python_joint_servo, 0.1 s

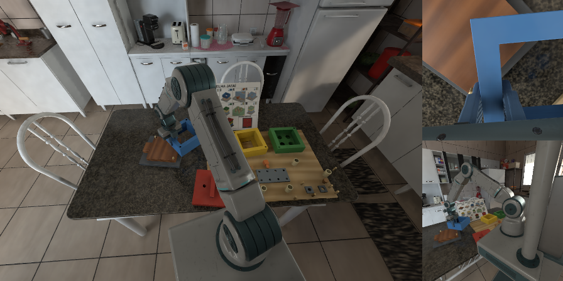R joints -6 51 10 90 -12 40 0, 612 130 122, 0 0 -100, 38 -92 0, 22. Torso joints 592. Base. Camera -4 126 838, 60 -21 -77, -32 -95 0
arm.servo_j([-0.113, 0.893, 0.174, 1.577, -0.215, 0.693, -0.006])
arm.gripper.move(0.022)
torso.move(0.592)
base.move(0.000, 0.000, 0.000)

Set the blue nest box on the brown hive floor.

arm.servo_j([-0.134, 0.891, 0.206, 1.578, -0.268, 0.706, -0.100])
arm.gripper.move(0.000)
